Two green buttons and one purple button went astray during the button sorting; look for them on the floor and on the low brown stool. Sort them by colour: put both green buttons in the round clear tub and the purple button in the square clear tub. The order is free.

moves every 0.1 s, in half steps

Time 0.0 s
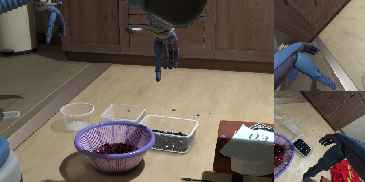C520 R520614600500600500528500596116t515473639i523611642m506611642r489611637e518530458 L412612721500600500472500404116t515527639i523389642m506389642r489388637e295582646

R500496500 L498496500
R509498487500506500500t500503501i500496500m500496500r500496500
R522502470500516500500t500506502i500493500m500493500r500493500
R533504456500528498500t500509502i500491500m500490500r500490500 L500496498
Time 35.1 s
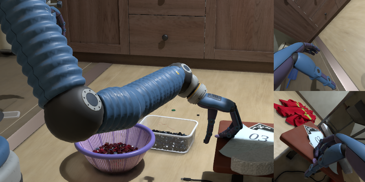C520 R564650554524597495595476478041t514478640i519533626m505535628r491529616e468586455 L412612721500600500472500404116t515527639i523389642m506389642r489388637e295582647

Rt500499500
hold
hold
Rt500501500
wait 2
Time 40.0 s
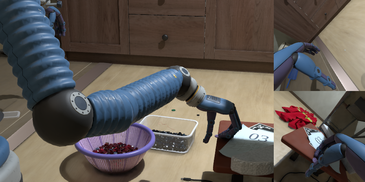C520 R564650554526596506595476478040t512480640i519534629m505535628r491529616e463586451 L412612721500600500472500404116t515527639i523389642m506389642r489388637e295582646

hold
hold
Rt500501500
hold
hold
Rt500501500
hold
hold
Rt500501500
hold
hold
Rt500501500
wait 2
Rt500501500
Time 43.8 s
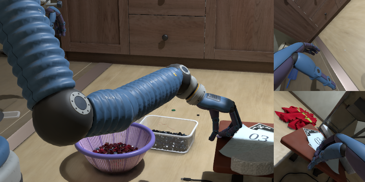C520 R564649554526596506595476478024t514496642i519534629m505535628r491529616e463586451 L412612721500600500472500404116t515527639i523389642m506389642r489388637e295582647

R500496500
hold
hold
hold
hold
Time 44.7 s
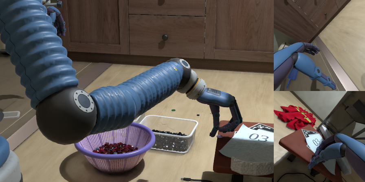C520 R564645554525597502595476478022t514498642i519534629m505535628r491529616e466585452 L412611721500600500472500404116t515527639i523389642m506389642r489388637e295582647

R525480495489502502500
R526490493492502500500e528490512
R515496495
hold
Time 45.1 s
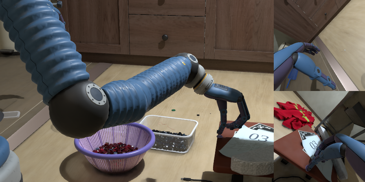C520 R569642553524597495594475478022t514498642i519534629m505535628r491529616e471583454 L412611721500600500472500404116t515527639i523389642m506389642r489388637e295582646

hold
hold
R500496498
R500498498
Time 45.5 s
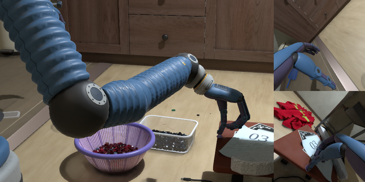C520 R569643552524597495594475478022t514498642i519534629m505535628r491529616e471583454 L412612721500600500472500404116t515527639i523389642m506389642r489388637e295582646

R501500496
R500500498
R500500498
hold
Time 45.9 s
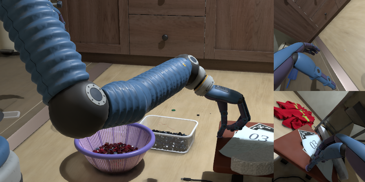C520 R569644552524597495594475478022t514498642i519534629m505535628r491529616e471584454 L412612721500600500472500404116t515527639i523389642m506389642r489388637e295582646

R498498500
R498498500
R500500500
hold
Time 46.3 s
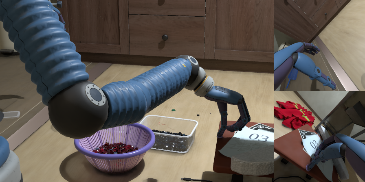C520 R569644552524597495594475478022t514498642i519534629m505535628r491529616e470584454 L412612721500600500472500404116t515527639i523389642m506389642r489388637e295582646

hold
R500496500t501500500
hold
hold
Rt501500500
hold
hold
R498498498500500500500
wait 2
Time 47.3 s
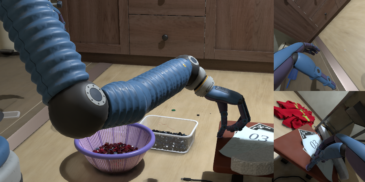C520 R569644552523597495595476478022t515498642i519534629m505535628r491529616e470584454 L412612721500600500472500404116t515527639i523389642m506389642r489388637e295582646

R500498500t499500500
Rt498500500
Rt498500500
Rt498500500
Rt499500500
hold
Rt501500500
Rt502500500
Rt503500500
hold
R500498502t502499500
R501498504t501499500
R501498504t500499500
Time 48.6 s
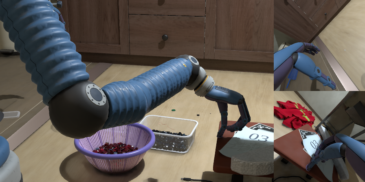C520 R569644552523597495595476478022t516498642i519534629m505535628r491529616e471584454 L412612721500600500472500404116t515527639i523389642m506389642r489388637e295582646

Rt498500500
Rt498500500
Rt498500500
hold
hold
hold
Rt501500500
hold
Rt502500500
Rt502500500
hold
hold
hold
hold
Rt500499500
Rt499500500
hold
hold
hold
hold
Rt501500500
hold
hold
Rt501500500
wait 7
R500500500t500499500
R500502500t499500500
R498504500
Rt501500500
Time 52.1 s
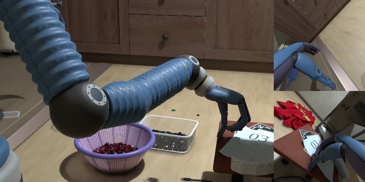C520 R569644553523597495595476478022t514498642i519534629m505535628r491529616e471584455 L412612721500600500472500404116t515527639i523389642m506389642r489388637e295582646

R498504500
hold
Rt502499500
hold
Rt503499500
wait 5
Rt502499500
hold
Rt501500500
hold
hold
R498504498
R497504493t501499500
R497504493
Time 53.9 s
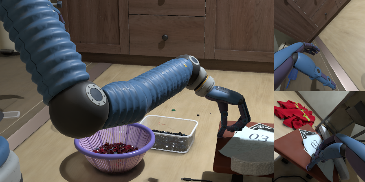C520 R569644552523597495595477478022t515498642i519534629m505535628r491529616e471584454 L412612721500600500472500404116t515527639i523389642m506389642r489388637e295582646

R497504493
Rt498500500
Rt496500500
Rt494500500
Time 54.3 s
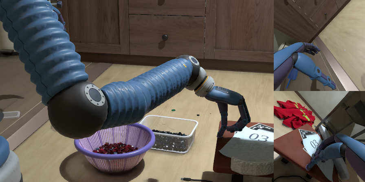C520 R569644552523597495595477478022t515498642i519534629m505535628r491529616e470584454 L412612721500600500472500404116t515527639i523389642m506389642r489388637e295582646

Rt494500500
hold
Rt499500500
Rt502500500
Rt505499500
Rt507499500
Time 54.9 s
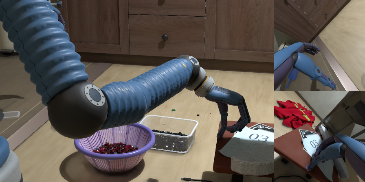C520 R569645552523597495595477478022t513498642i519534629m505535628r491529616e470584454 L412612721500600500472500404116t515527639i523389642m506389642r489388637e295582646

Rt508499500
Rt508499500
R498504500t505499500
Rt500499500
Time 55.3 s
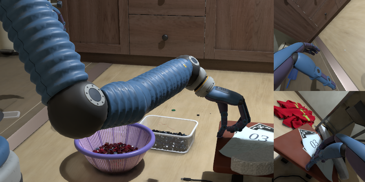C520 R569644552523597495595477478022t519498642i519534629m505535628r491529616e470584453 L412612721500600500472500404116t515527639i523389642m506389642r489388637e295582646

Rt495500500
Rt491500500
Rt489501499
Rt489501499
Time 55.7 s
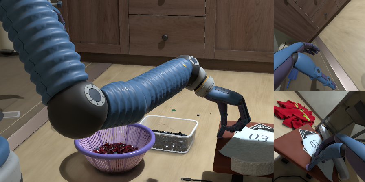C520 R569645552523597495595477478022t511498642i519534629m505535628r491529616e470584454 L412612721500600500472500404116t515527639i523389642m506389642r489388637e295582646

Rt494501500
Rt503499500
Rt512498501
Rt517498501
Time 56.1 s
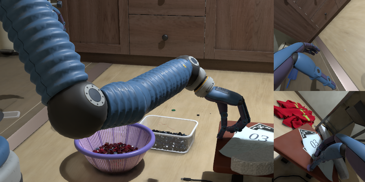C520 R569645552523597495595477478021t509499642i519534629m505535628r491529616e470584454 L412612721500600500472500404116t515527639i523389642m506389642r489388637e295582646

Rt517498500
Rt515498500
Rt506499500
Rt495500500
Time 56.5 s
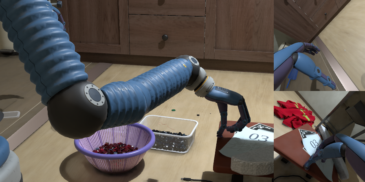C520 R569644552523597495595477478023t527497642i519534629m505535628r491529616e470584453 L412612721500600500472500404116t515527639i523389642m506389642r489388637e295582646

hold
hold
hold
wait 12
R498502498
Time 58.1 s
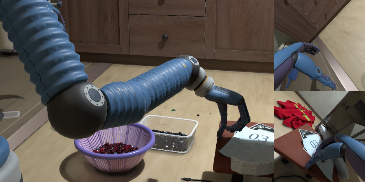C520 R569644552523597496595477478023t522497642i519534629m505535628r491529616e470584454 L412612721500600500472500404116t515527639i523389642m506389642r489388637e295582646

R500492500
R503480505
R511480516
R517488526
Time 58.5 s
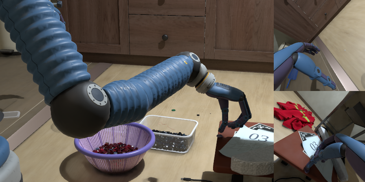C520 R571642554524597495595476478023t520497642i519534629m505535628r491529616e471584455 L412611721500600500472500404116t515527639i523389642m506389642r489388637e295582646

R516502524e522502525
R509508516e515502519
R505504507e506504511
hold
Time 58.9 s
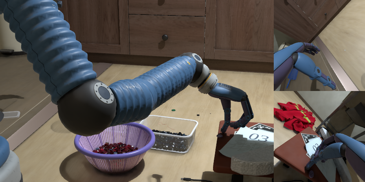C520 R573644557524597495595476478023t520497642i519534629m505535628r491529616e474585458 L412611721500600500472500404116t515527639i523389642m506389642r489388637e295582646

hold
hold
hold
R500498500
R500500500
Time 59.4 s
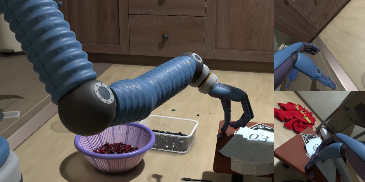C520 R573644557524597495595476478023t520497642i519534629m505535628r491529616e474585459 L412611721500600500472500404116t515527639i523389642m506389642r489388637e295582646

hold
R498498500
R498498500
hold
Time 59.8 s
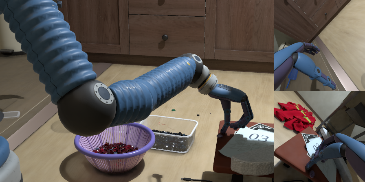C520 R573645557524597495595476478023t520497642i519534629m505535628r491529616e474585459 L412611721500600500472500404116t515527639i523389642m506389642r489388637e295582646

R500500498
hold
R498500500t499500500
R498500500
Rt498501500
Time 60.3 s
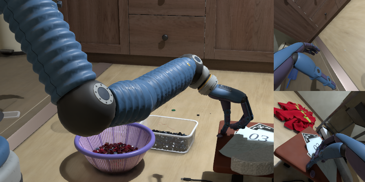C520 R573645557523597495595476478022t519498642i519534629m505535628r491529616e474585459 L412612721500600500472500404116t515527639i523389642m506389642r489388637e295582646

R500496500
Rt498500500
hold
R498496498t498500500
hold
Rt498500500
hold
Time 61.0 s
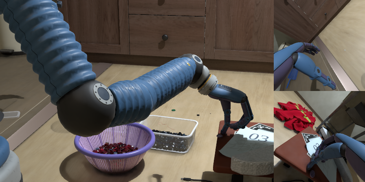C520 R573645557524597495595476478022t517498642i519534629m505535628r491529616e474585459 L412612721500600500472500404116t515527639i523389642m506389642r489388637e295582646

R500498500498498500500t498500500
hold
hold
Rt498500500
hold
hold
Rt498500500
hold
hold
Rt498501500
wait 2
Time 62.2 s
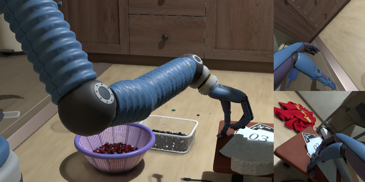C520 R573645557523597494595476479022t513498642i519534629m505535628r491529616e474585459 L412612721500600500472500404116t515527639i523389642m506389642r489388637e295582646

Rt498500500
hold
R498498500
R494498501t499500500
R491498502
R489498502
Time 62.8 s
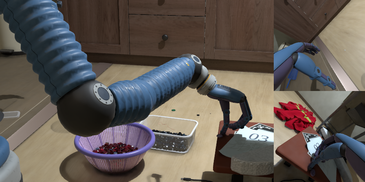C520 R572645557523597494595476479020t513500643i519534629m505535628r491529616e474585459 L412612721500600500472500404116t515527639i523389642m506389642r489388637e295582646

R489498502
R492498500
R494498501
hold
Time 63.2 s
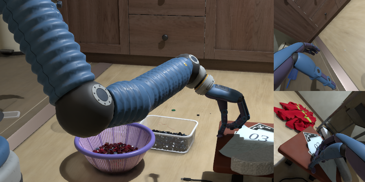C520 R570645558523597494595476479020t512500643i519534629m505535628r491529616e473586459 L412612721500600500472500404116t515527639i523389642m506389642r489388637e295582646

hold
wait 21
R494480499
R488462500502500500500
R478454500504500511500
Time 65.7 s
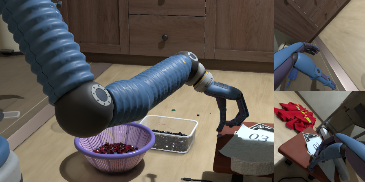C520 R569642558523597495595476479021t512499642i519534629m505535628r491529616e472585458 L412612721500600500472500404116t515527639i523389642m506389642r489388637e295582646

R464458499504500521500e504490489
R458472498505500527500e504492491
R458486496506500530500e497498495
R458494496508500532500e494502499
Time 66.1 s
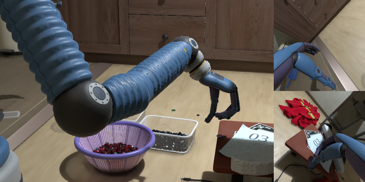C520 R560637558505600499598495478022t512499642i519534629m505535628r491529616e472584455 L412612721500600500472500404116t515527639i523389642m506389642r489388637e295582646

R456494495506500530500
R460496494504500523500
R468496496503500517500
R482496498502500509500
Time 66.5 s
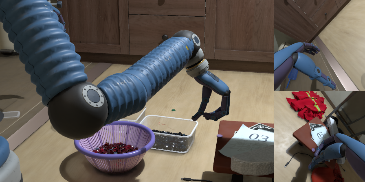C520 R551637557488599502597512479022t512499642i519534629m505535628r491529616e470584454 L412612721500600500472500404116t515527639i523389642m506389642r489388637e295582646

hold
R498496500
hold
Rt501500500i500501500
Rt520511502i501516509m500506505r500501501
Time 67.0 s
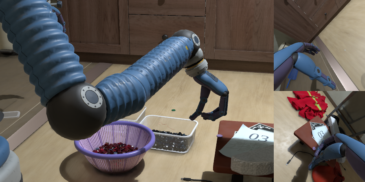C520 R550637557487599503597514479022t514499643i519536630m505536628r491529616e469585454 L412612721500600500472500404116t515527639i523389642m506389642r489388637e295582646

Rt554540494i504561516m500538521r499512512
Rt566570474i506601497m500591517r496562529
Rt540587453i506599471m499616486r493606512
Rt502576449m499580475r493608480
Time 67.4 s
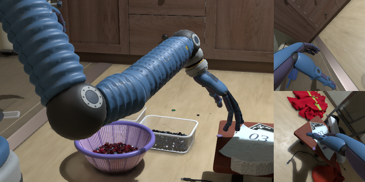C520 R550637557487599503597514479048t587587605i526650622m504649637r484620641e469585454 L412612721500600500472500404116t515527639i523389642m506389642r489388637e295582646

Rt485544469i502520482
Rt483518490i500502498m500511490r499517487
Rt489507498i499489508m500502497
Rt496501501i497461519m500478512r502484511
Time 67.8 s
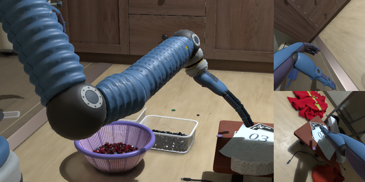C520 R550637557487599503597514479024t567618585i526649621m504664625r482654620e469585454 L412612721500600500472500404116t515527639i523389642m506389642r489388637e295582646

Rt502497503i496438510m500443516r503458515
Rt501496504i497444497m501432502r504437506
Rt504495503i499466488m501449490r503444492
Rt504496502r502471490
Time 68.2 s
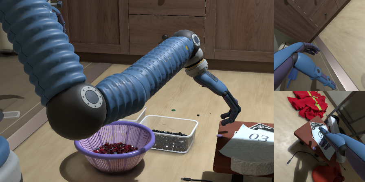C520 R550637557487599503597514479000t570612589i522582621m505587630r487583626e469585454 L412612721500600500472500404116t515527639i523389642m506389642r489388637e295582646

Rm500492496
Ri500499500r500497497
Rt511489506
Rt527469510
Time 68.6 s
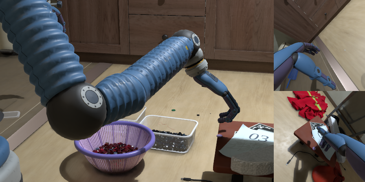C520 R550637557487599503597514479000t579604594i522580620m505583628r487578622e469585454 L412612721500600500472500404116t515527639i523389642m506389642r489388637e295582646

Rt523471510
Rt510478510
Rt499488509
Rt495493509
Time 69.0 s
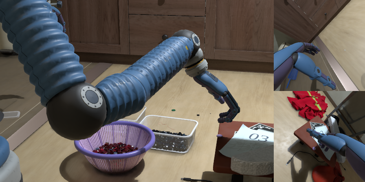C520 R550637557487599503597514479000t594575608i522580621m505583628r487577622e469585454 L412612721500600500472500404116t515527639i523389642m506389642r489388637e295582646

Rt492497509
Rt491499508
Rt491497508
Rt492495508
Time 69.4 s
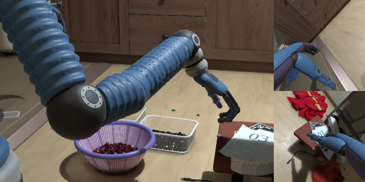C520 R550637557487599503597514479000t583571619i522580621m505583628r487577622e469585454 L412612721500600500472500404116t515527639i523389642m506389642r489388637e295582646

Rt491496507
Rt490498506
Rt490499506
Rt491506502
